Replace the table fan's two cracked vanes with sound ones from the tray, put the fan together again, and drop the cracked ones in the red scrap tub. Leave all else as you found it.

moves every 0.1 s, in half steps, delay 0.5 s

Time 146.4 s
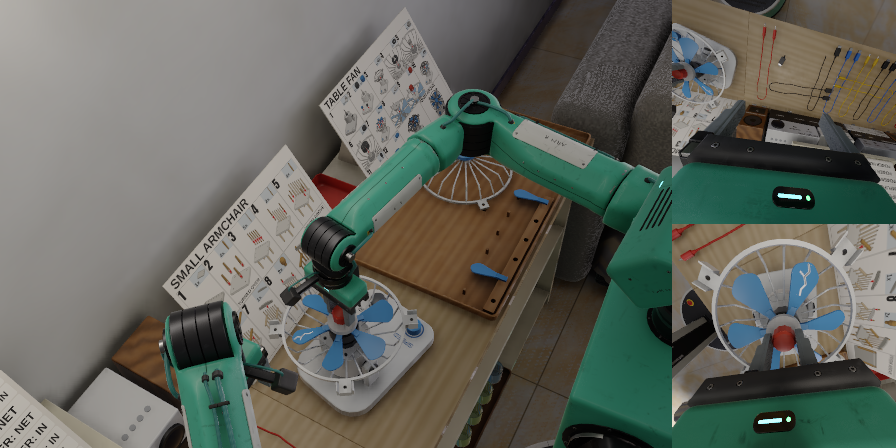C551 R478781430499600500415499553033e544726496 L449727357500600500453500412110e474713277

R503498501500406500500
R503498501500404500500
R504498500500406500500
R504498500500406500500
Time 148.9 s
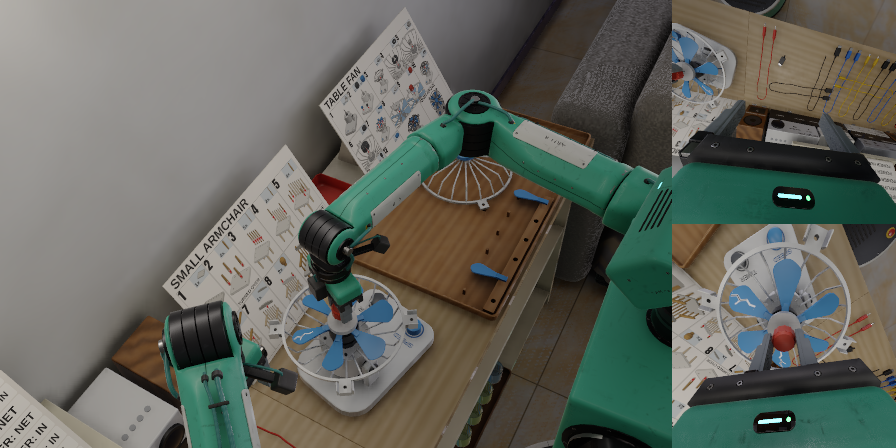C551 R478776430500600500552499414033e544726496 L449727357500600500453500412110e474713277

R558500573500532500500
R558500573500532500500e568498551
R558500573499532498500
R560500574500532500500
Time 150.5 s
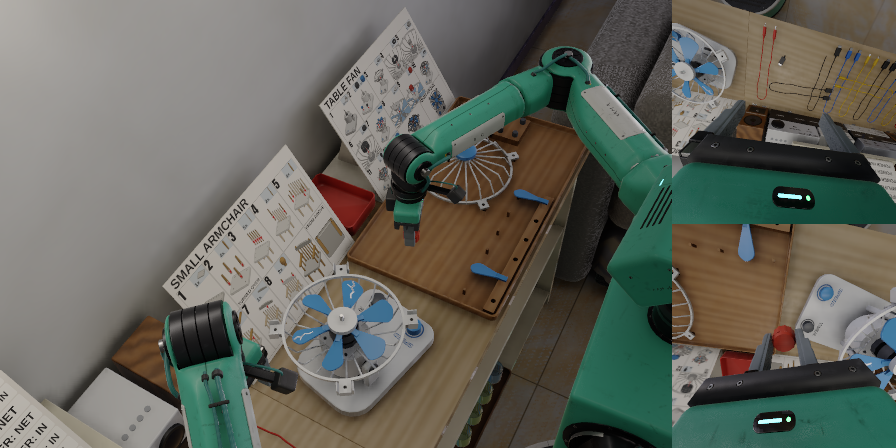C551 R515787479500600499477500403033e595732528 L449727357500600500453500412110e474712277

R517562522500514500500
R513560515501508502500
R508556507
R504550502
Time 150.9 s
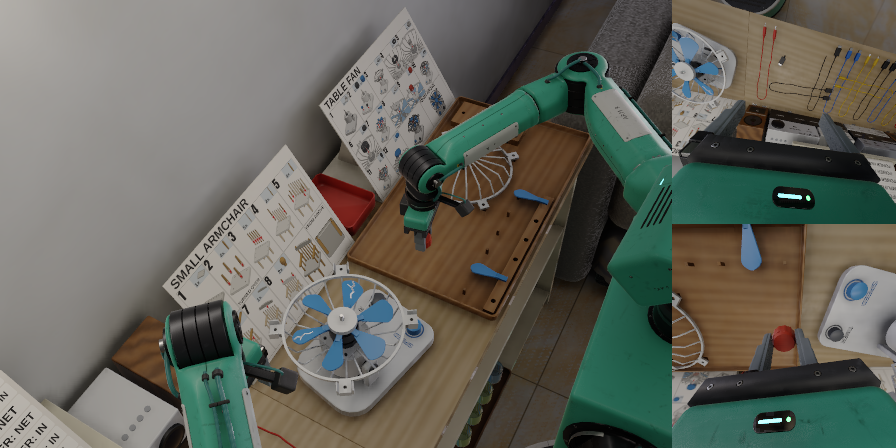C551 R521803488500600499460499408033e605738530 L449727357500600500453500412110e474712277

R500542500500500500500
R500536500
R502530499e489508497
R502524499
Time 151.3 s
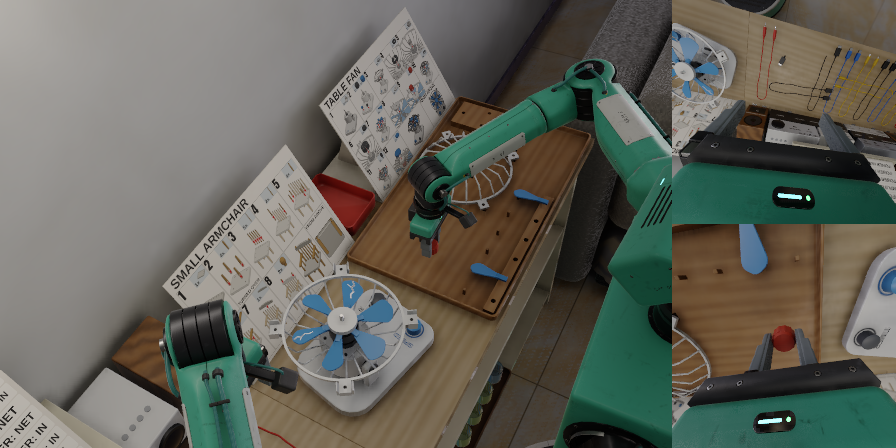C551 R524816493500600500452499412033e608743530 L449727357500600500453500412110e474712277

R502516499
R503510498
hold
hold
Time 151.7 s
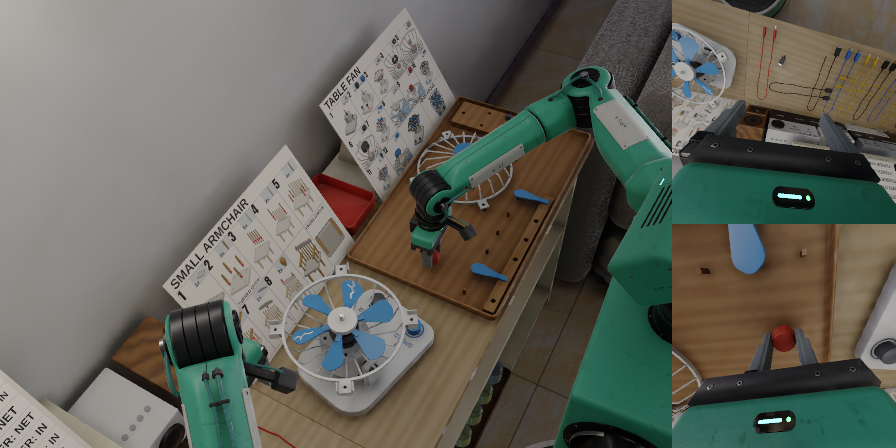C551 R524826493500600500452500412033e607746529 L449727357500600500453500412110e474712277

hold
hold
hold
R499498498
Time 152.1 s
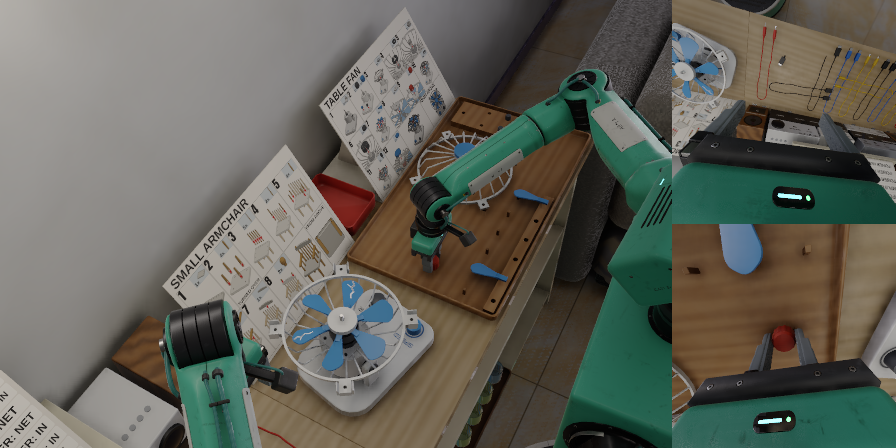C551 R525829493500600500452499412033e606747529 L449727357500600500453500412110e474712277

hold
hold
R502498499
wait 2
R502500499
hold
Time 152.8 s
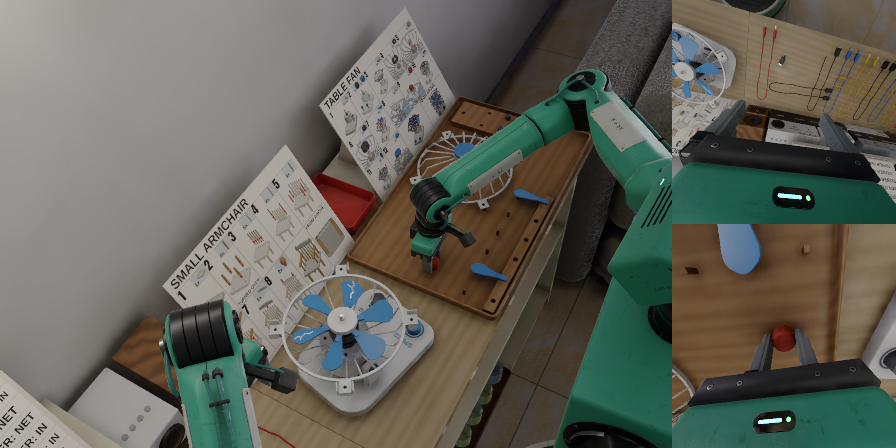C551 R524829492500600500452499412033e606747529 L449727357500600500453500412110e474712277

R502500499
hold
hold
R502498499500500500515
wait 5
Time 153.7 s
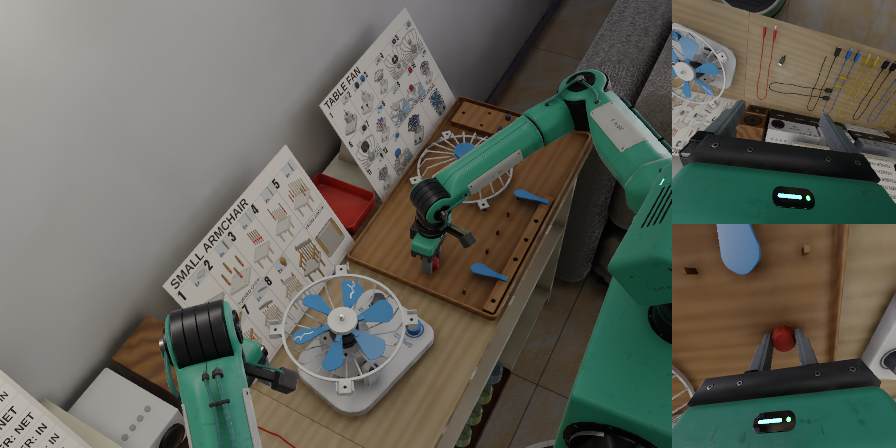C551 R524829492500600500452499412036e606747529 L449727357500600500453500412110e474712277

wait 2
R502490499500500500504
R503476501
R502458499
R501440497500500500503
R499422494
R495412491500500500504
R487408482500502500500
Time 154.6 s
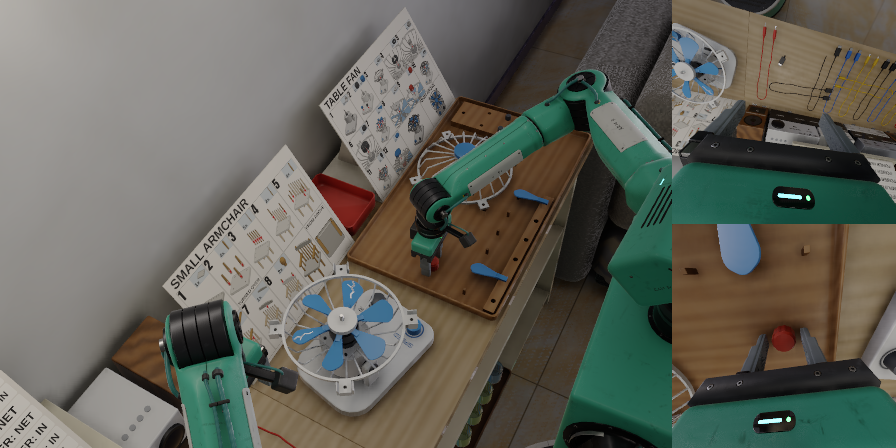C551 R524828492500600500452500412052e606746529 L449727357500600500453500412110e474712277

R479410471500504500503e467466498
R471412461500506500500
R470412455500506500504
R470412455500506500500
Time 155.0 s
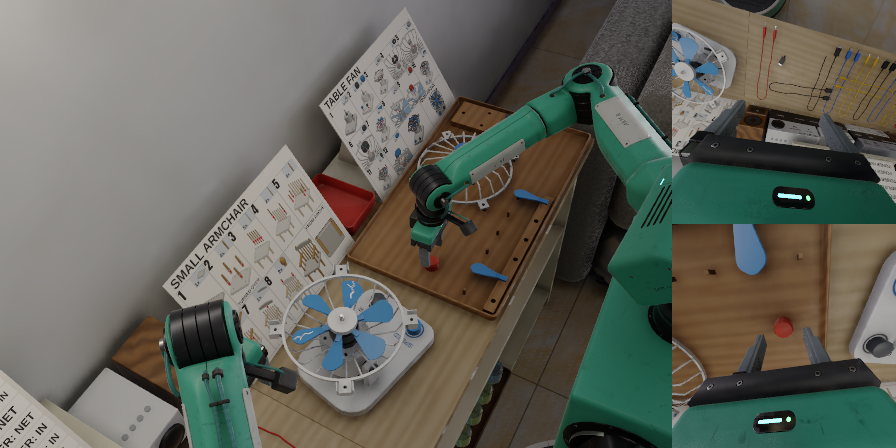C551 R524815492500600500452500412059e608741530 L449727357500600500453500412110e474712277

R470416455500506500503
R468422452500506500500
R465430446500506500500
R459444440500506500500e427470473
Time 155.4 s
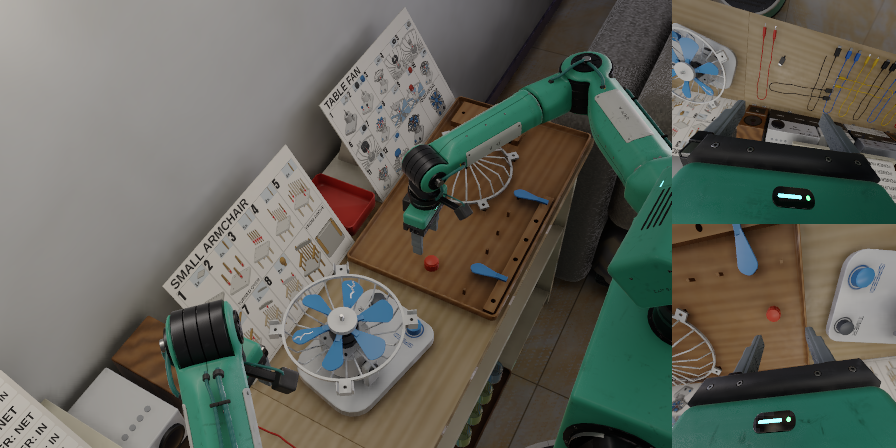C551 R519796485499600500449499414066e600734529 L449727357500600500453500412110e474713277

R453460434500508500500
R447476427500510500500
R444488422500512500505
R443494420500512500500
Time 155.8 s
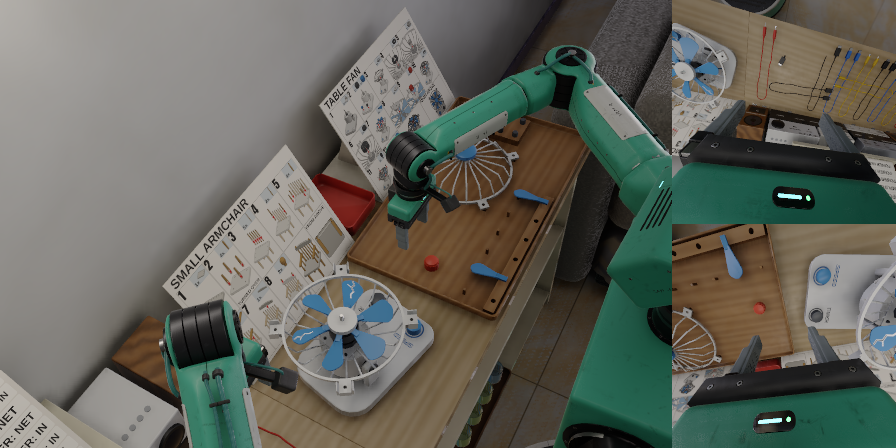C551 R512779476500600500445500416069e588727526 L449727357500600500453500412110e474713277

R443498420498512501500
R442498418498512501500e421492442
R443498420499512503500
R441498421501510502500
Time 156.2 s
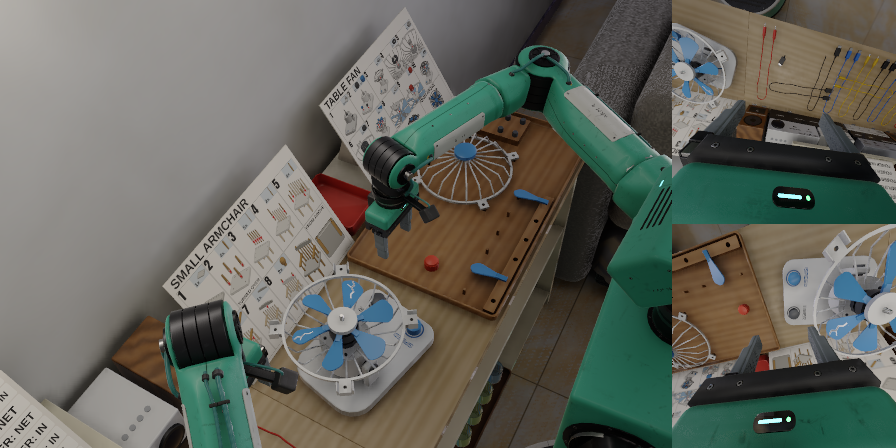C551 R501771461500600500440500420069e571724518 L449727357500600500453500412110e474713277

R447502427500510500500
R464516449498508501503
R483532475499504503500
R497534495499500503495
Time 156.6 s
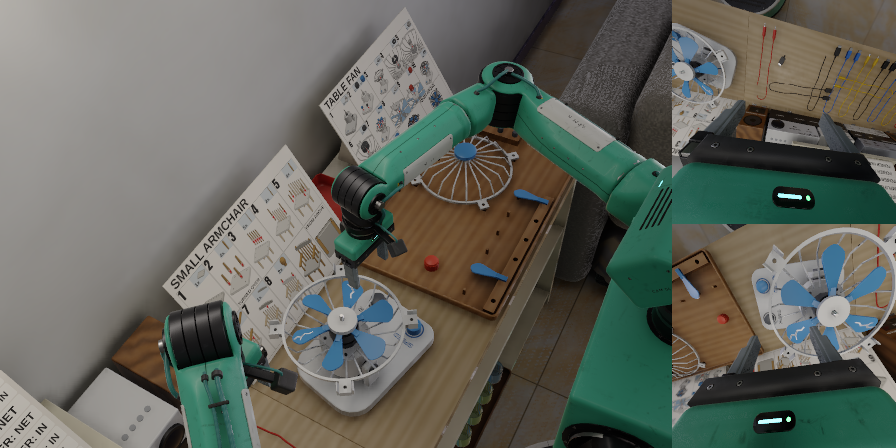C551 R488771444501600500433500426074e554722506 L449727357500600500453500412110e474712277

R502526499
R503512501
hold
hold
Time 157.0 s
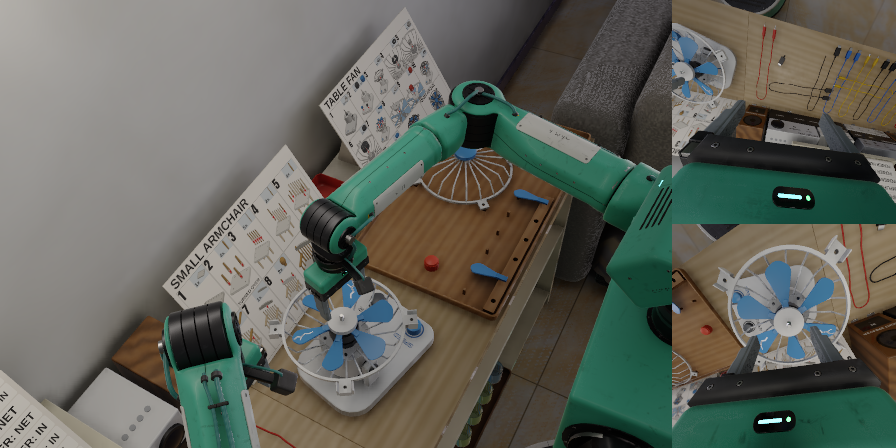C551 R478773430501600500428500430077e544723496 L449728357500600500453500412110e474713277

hold
hold
hold
hold
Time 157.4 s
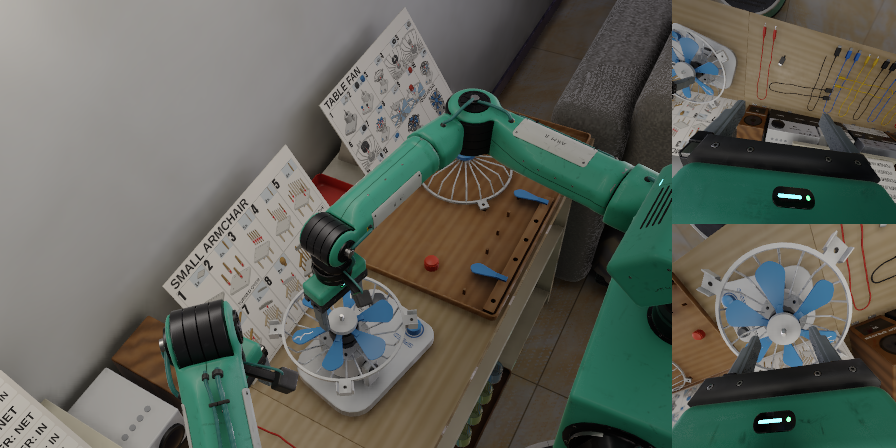C551 R478778430500600500428500430072e544725496 L449727357500600500453500412110e474712277

hold
R504500502
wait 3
R503502501
R503506501500500500497
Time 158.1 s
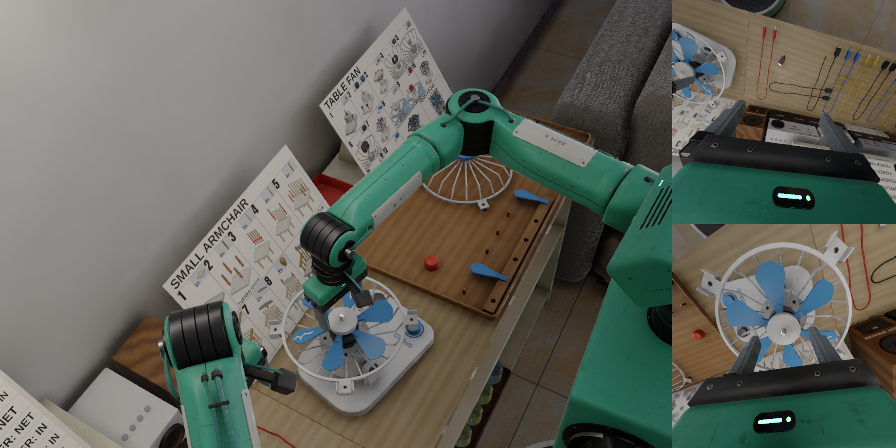C551 R478778430500600500428499430072e544725496 L449727357500600500453500412110e474712277

R503514501500500500507
R503520501
R503522501
R503522501500500500497
R503516501500500500507
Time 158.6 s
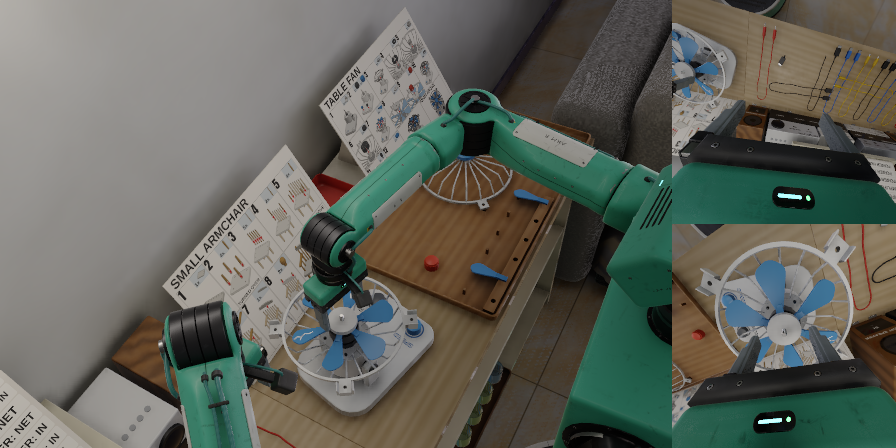C551 R478779430500600500428500430072e544726496 L449727357500600500453500412110e474712277

R503510501
R503504501
hold
hold
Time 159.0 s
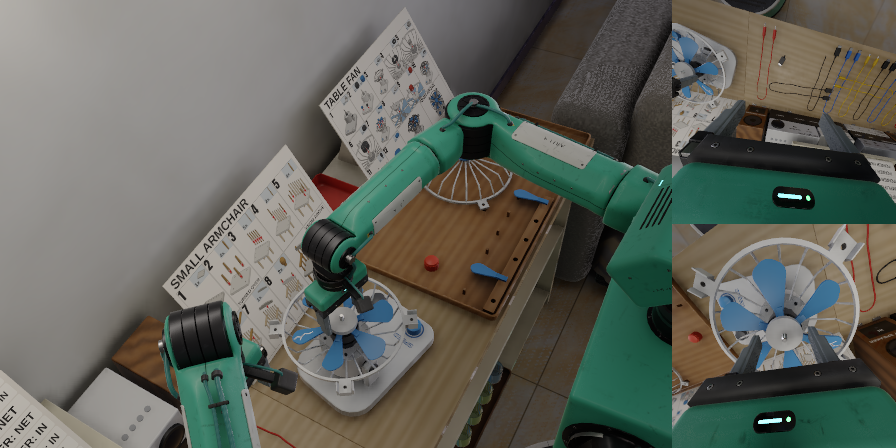C551 R478784430500600500428500430066e544729496 L449727357500600500453500412110e474712277

hold
hold
hold
R503498501501500502494
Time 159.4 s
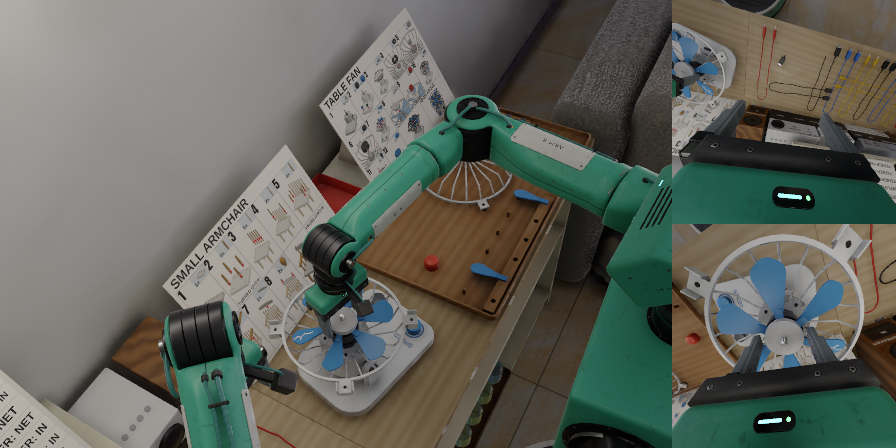C551 R478786430500600500428500430066e544729496 L449727357500600500453500412110e474712277

R503500501
R503500501500500500500
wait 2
R503498501500500500460
R503498501500500500460
R503498501500500500490
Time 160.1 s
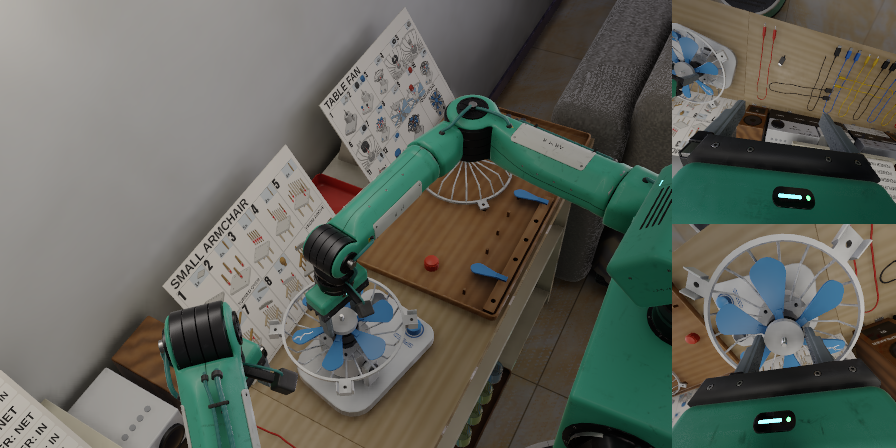C551 R478786430500600500428500430060e544729496 L449727357500600500453500412110e474712277

R503498501500500500490
R503498501500500500490
hold
hold
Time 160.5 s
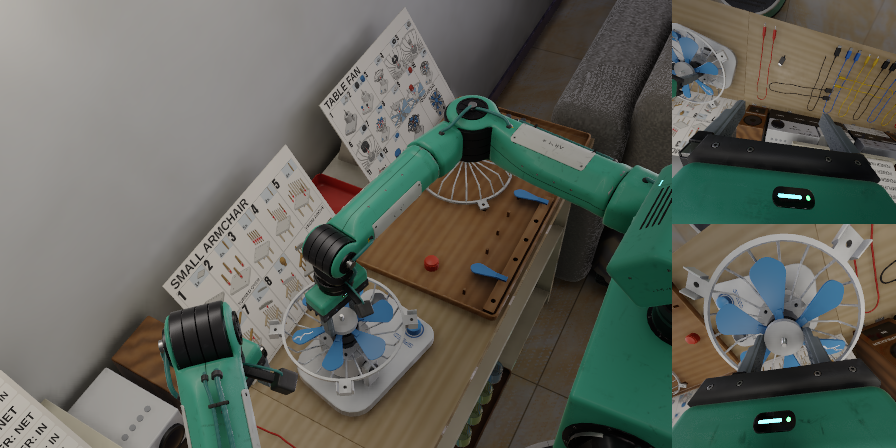C551 R478786430500600500428500430054e544729496 L449727357500600500453500412110e474712277

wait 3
R503496501
hold
R503494501
R503492501
R503490501
R503488501
R503488501
R503486501
R503484501
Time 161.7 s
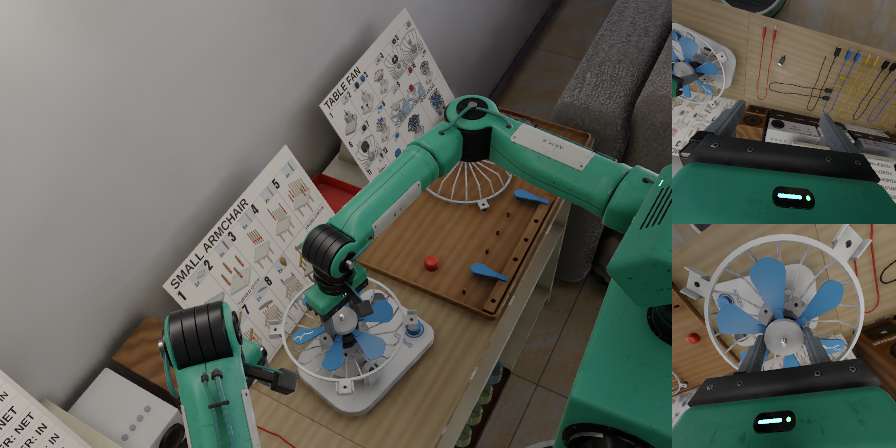C551 R478785430500600500428500430054e544729496 L449727357500600500453500412110e474712277

R503484501
R503484501
R503482501
R503480501
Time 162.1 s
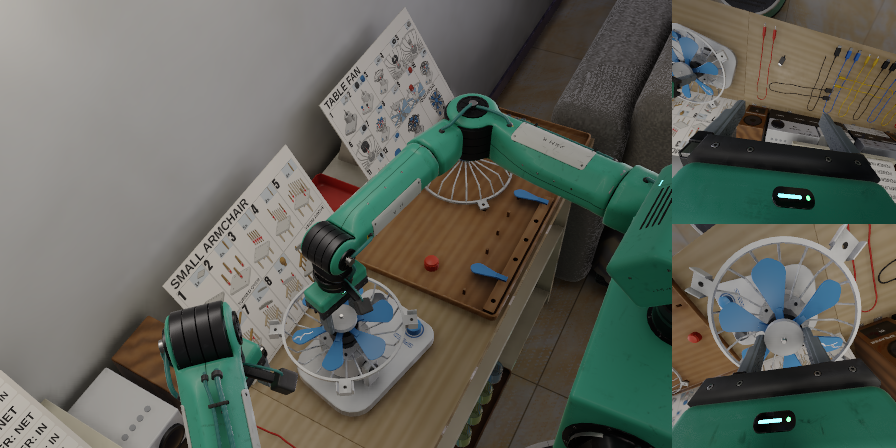C551 R478783430500600500428500430054e544728496 L449727357500600500453500412110e474712277

R504482500
R503484501
R503486501
R503490501
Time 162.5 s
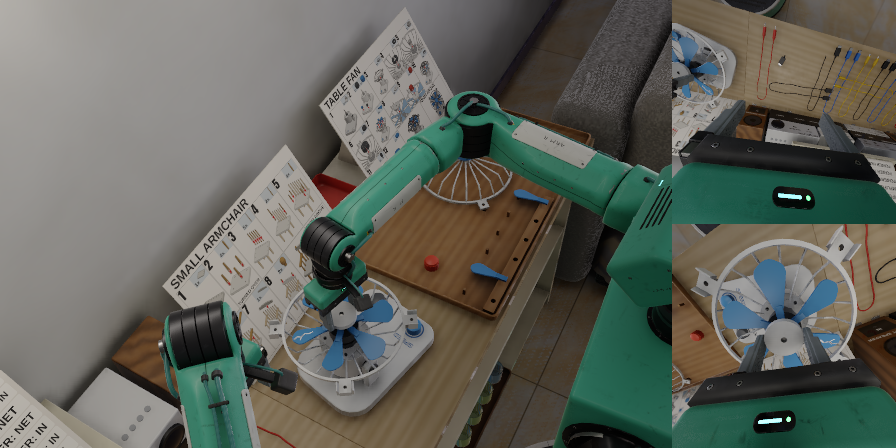C551 R478780430500600500428500430054e544726496 L449727357500600500453500412110e474712277

hold
hold
hold
R507498508
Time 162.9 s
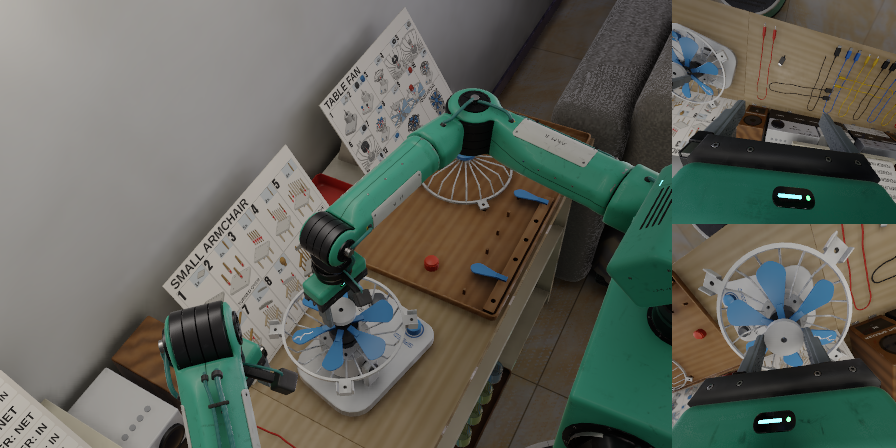C551 R478777430500600500428500430054e544725496 L449727357500600500453500412110e474712277

R512498516500502500500
R518496527498504501500
R525494536498504501500
R534494547500504500500
R540494558502506499500
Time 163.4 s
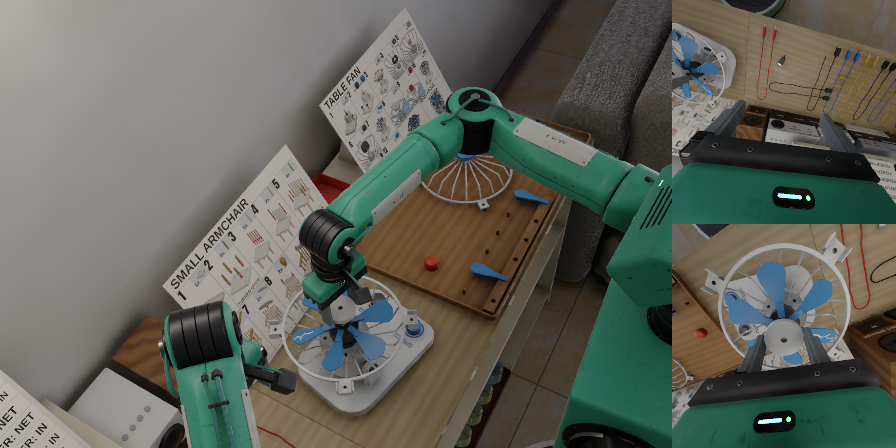C551 R478776430500600500429500430054e544724496 L449727357500600500453500412110e474712277

R547494570500508500500
R552492579500508500500
R555492581500508500500e571496552
R553492580500508500500
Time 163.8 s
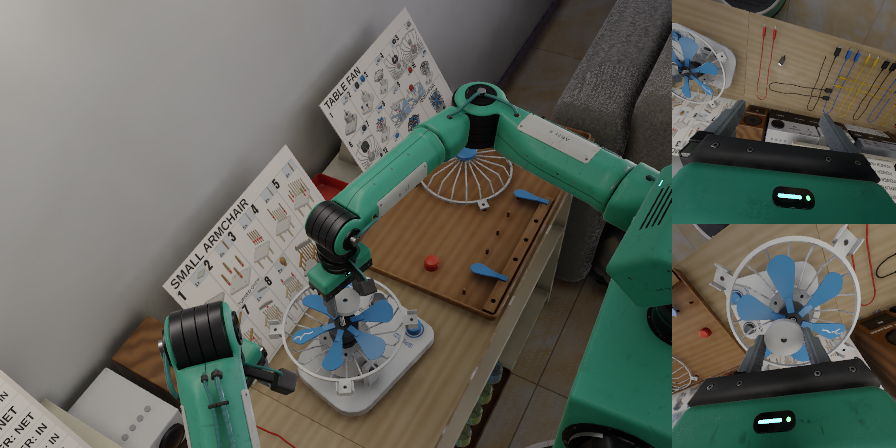C551 R482776437500600499427499432054e550725503 L449727357500600500453500412110e474712277

R552498579500508500500
R551504577502508499500
R552516574501514497500
R551526570499520498500
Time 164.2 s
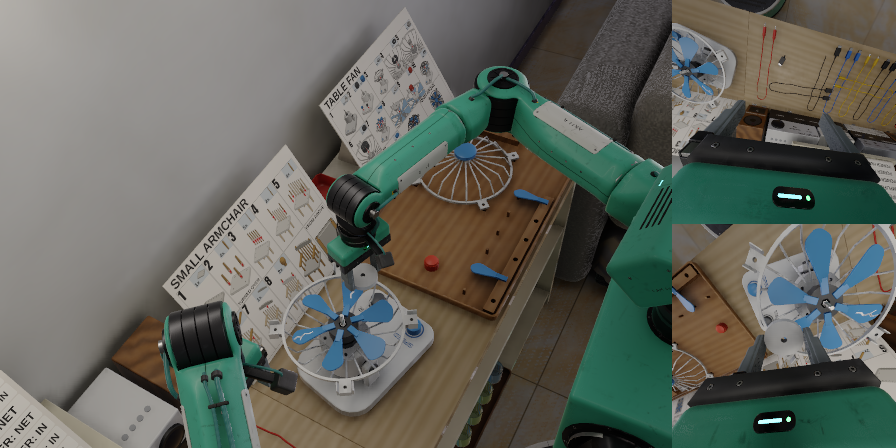C551 R490775449500600500424499435054e560725511 L449727357500600500453500412110e474713277

R550538568500522500500
R549546566500524500500e569518525
R548550565500526500500
R548550565500526500500
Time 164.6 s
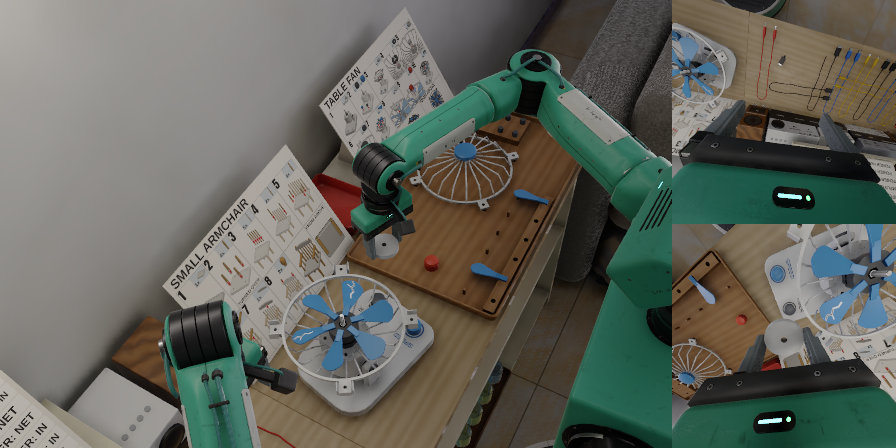C551 R502775468499600500419500441054e580726523 L449727357500600500453500412110e474713277

R549552562502526499500
R546550564502526499500
R546550564500524500500
R545550562501524502500
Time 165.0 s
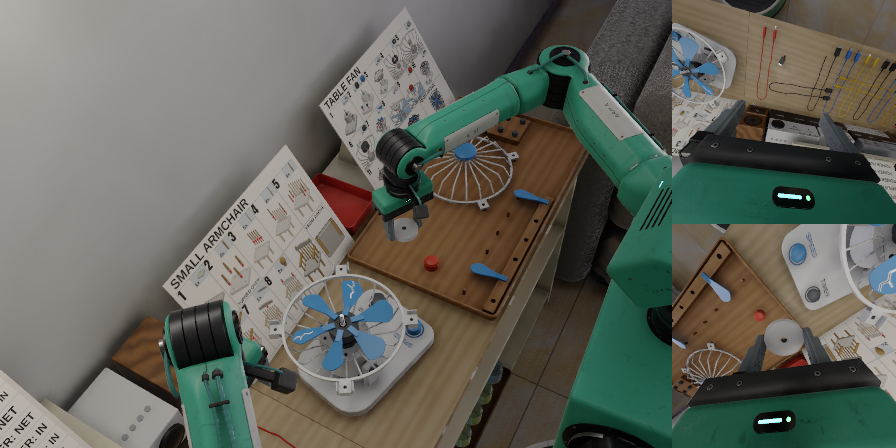C551 R512784483500600499410500456054e596729528 L449727357500600500453500412110e474712277

R546548561501526502500
R546548557500524500500
R539550549500522500500
R531552538500518500500
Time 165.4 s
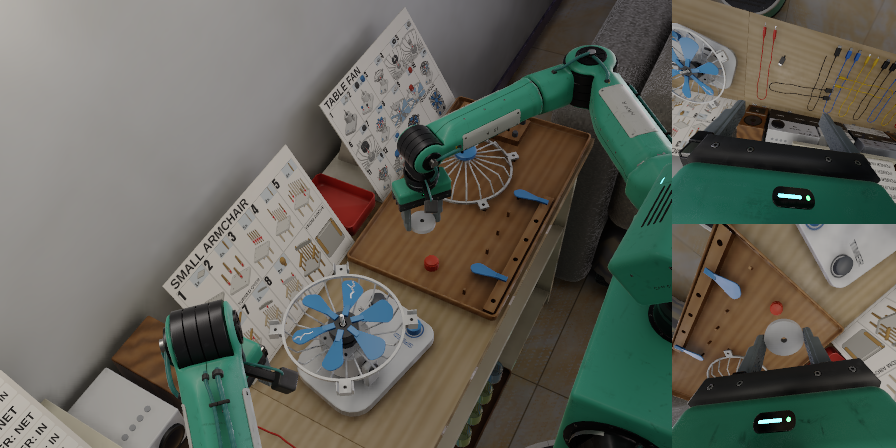C551 R522795496500600500404500473054e610734531 L449727357500600500453500412110e474712277

R521554525500512500500
R513554515e500510500
R506550506
R501546502
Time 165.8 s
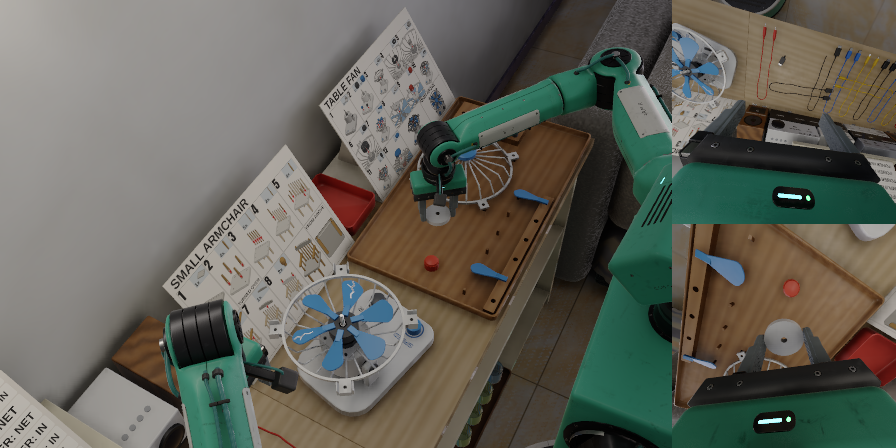C551 R530804508500600500401500489054e620736531 L449727357500600500453500412110e474712277

R502540499
R503536498
R503528498
R501522497
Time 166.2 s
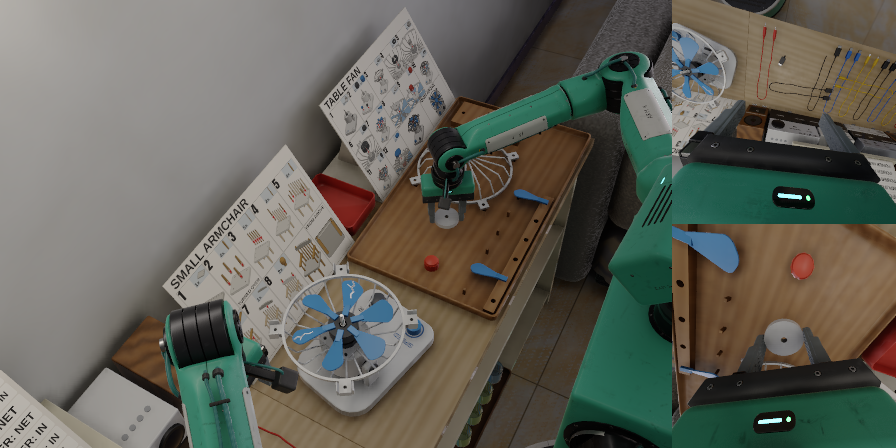C551 R535816514500600500400500498054e624739531 L449727357500600500453500412110e474713277

R499514498
R502510499
R502504499
hold
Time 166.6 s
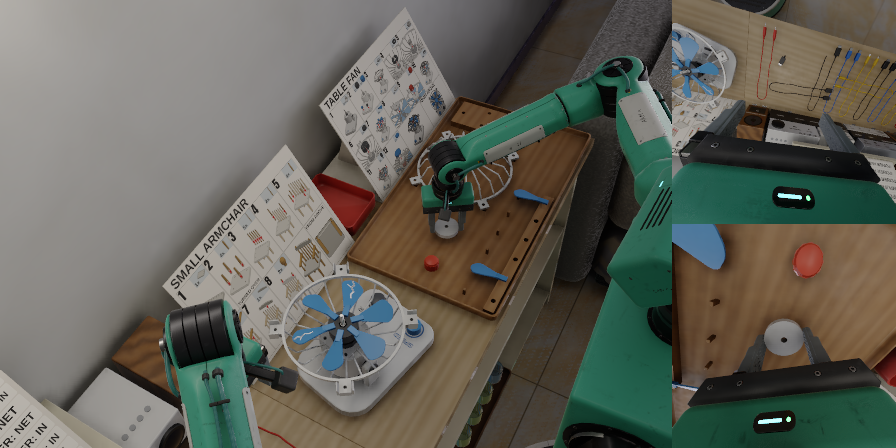C551 R535827514500600500400500498054e622742531 L449727357500600500453500412110e474713277

hold
hold
hold
R499498498
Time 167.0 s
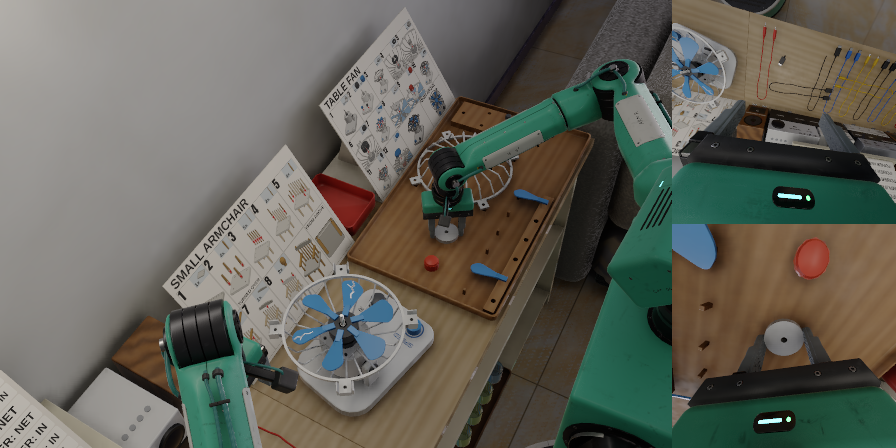C551 R535830514500600500400500498054e621743531 L449727357500600500453500412110e474713277

hold
R501498497
hold
hold
R502498499500500500516
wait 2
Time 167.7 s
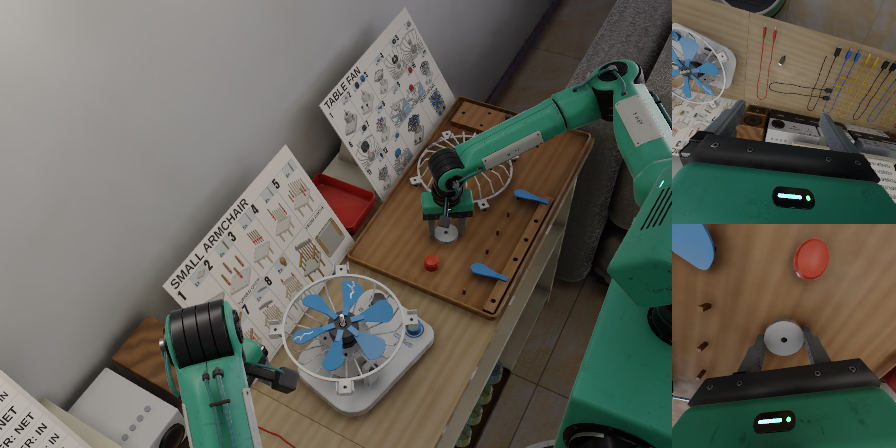C551 R534830514500600500400500498054e621743531 L449727357500600500453500412110e474713277

hold
hold
hold
hold
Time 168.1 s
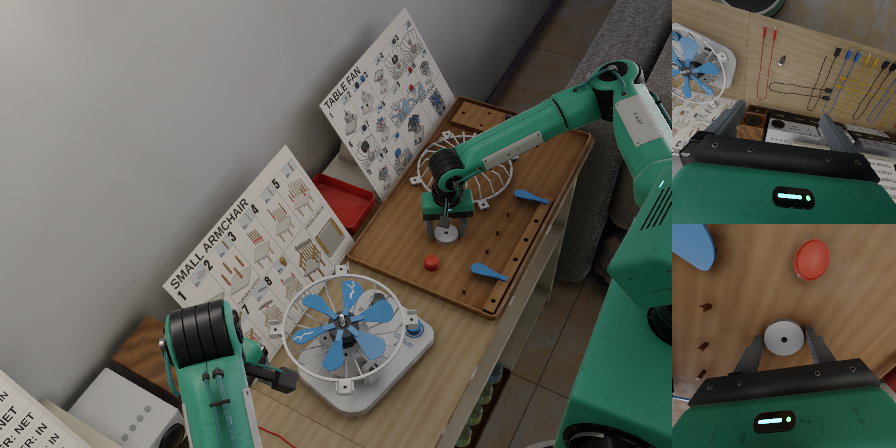C551 R535830514500600500400500498070e621743531 L449727357500600500453500412110e474713277

hold
R502486499
R500474500
R500458500
R500444496500500500503
R497428490
R490420483498502501489
R477420464491504500500e480476502
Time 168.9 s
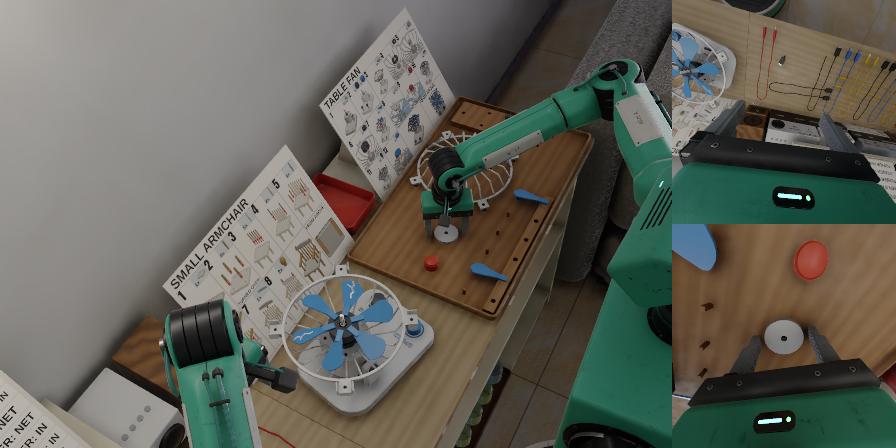C551 R534828514500600500400500498070e621743531 L449727357500600500453500412110e474713277

R466426448487508501494
R459432436484508500500
R456436431482508501494
R455434433482508501500
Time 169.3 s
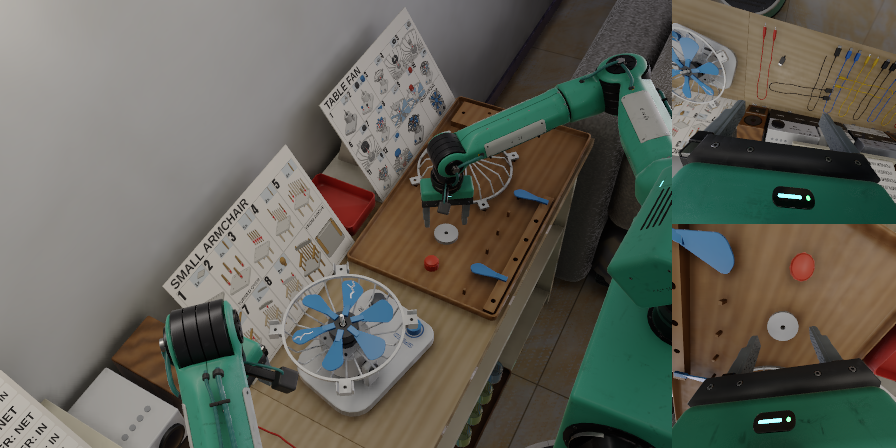C551 R533813512499600499400499499062e623739531 L449727357500600500453500412110e474713277

R455434433485510502494
R455436433484510500500
R455434433482508501493e446484494 Le498502504
R454432432483508503500
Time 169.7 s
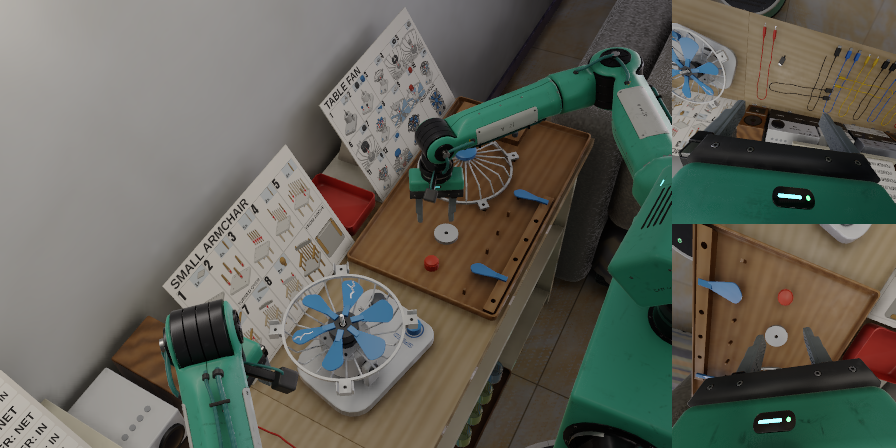C551 R525799500499599488400499504050e615736531 L449727357500600500453500412110e474713277

R454436432483508503494
R451444431482508501500
R451452431482510501496
R449464428483508503500e440494484
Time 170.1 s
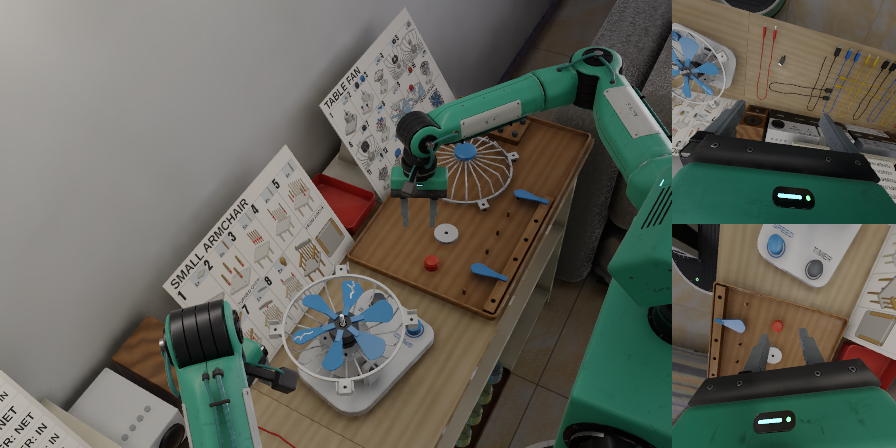C551 R515785486497597477401499511037e605733530 L449727357500600500453500412110e474713277

R449472423484506504497
R447484420484504504500
R445494416484504504497
R444500417484504504500
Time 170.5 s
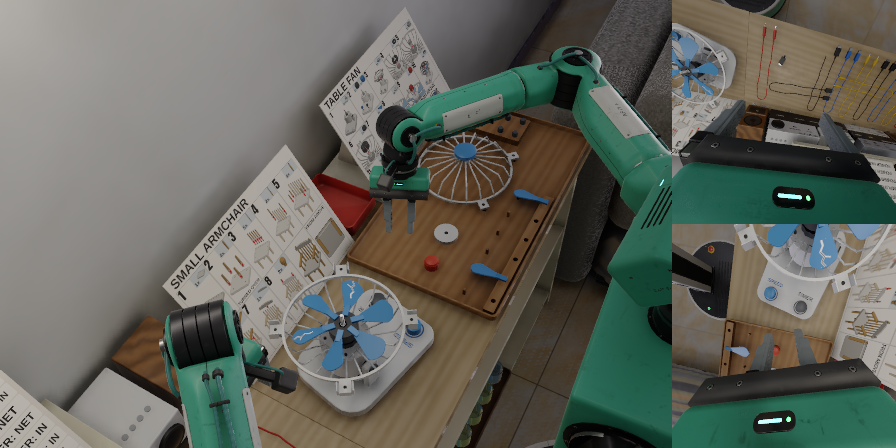C551 R505773471494594465402501518027e593731527 L449727357500600500453500412110e474713277

R444502417484504504497
R446504421484504504500e439518466
R451510427486504503500
R471526452490502503500
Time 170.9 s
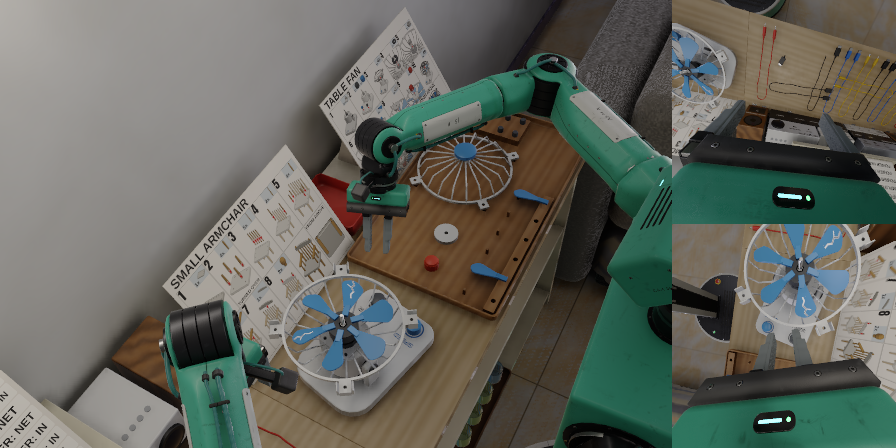C551 R493770455491589455402500521021e580732523 L449727357500600500453500412110e474713277

R488538479
R498536497
R503526501
R503512501
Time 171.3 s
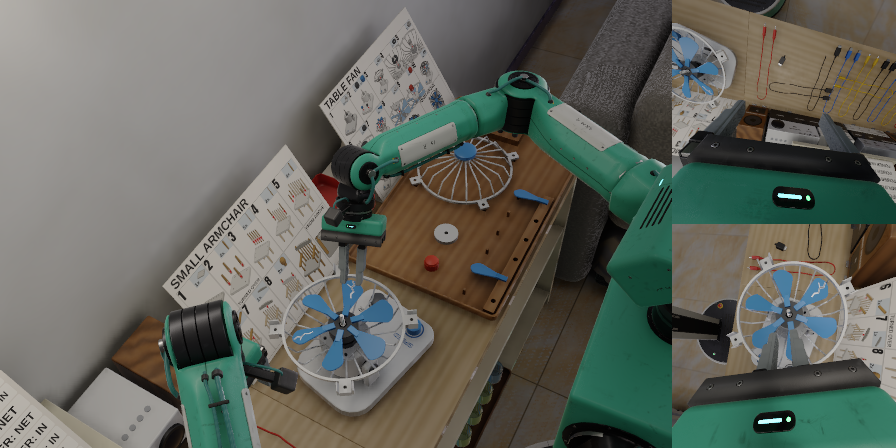C551 R481771438488583446403501524018e567735516 L449727357500600500453500412110e474712277

hold
hold
hold
hold
